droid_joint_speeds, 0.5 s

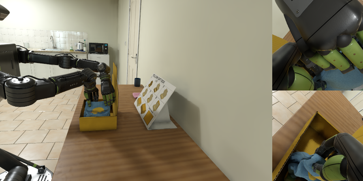R joints 76 32 -77 81 103 -66 -50, 523 -67 133, 5 0 -100, -2 100 0, 6, tips 14 46 123, 21 65 125, 4 69 125, -13 63 122, -27 65 109. L joints 84 1 -86 37 112 -60 -64, 623 -59 132, 14 0 -99, -2 100 0, 5, tips 14 -27 125, 21 -46 124, 4 -47 126, -12 -47 122, -28 -49 110. Torso joints 381. Base. Camera 593 -999 511, 21 93 -29, 98 -20 5

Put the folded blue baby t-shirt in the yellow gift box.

[-0.07, -0.37, -0.14, -0.19, -0.11, 0.25, 0.13, 1.00, 0.000, 0.000, 0.000, 0.000, 0.000, 0.000, 0.000, 0.000, 0.000, 0.000, 0.000, 0.000, 0.000, 0.000, 0.000, -0.06, 0.36, -0.14, 0.28, 0.08, 0.06, -0.12, 1.00, 0.000, 0.000, 0.000, 0.000, 0.000, 0.000, 0.000, 0.000, 0.000, 0.000, 0.000, 0.000, 0.000, 0.000, 0.000, -0.006, 0.000, 0.000, 0.000]
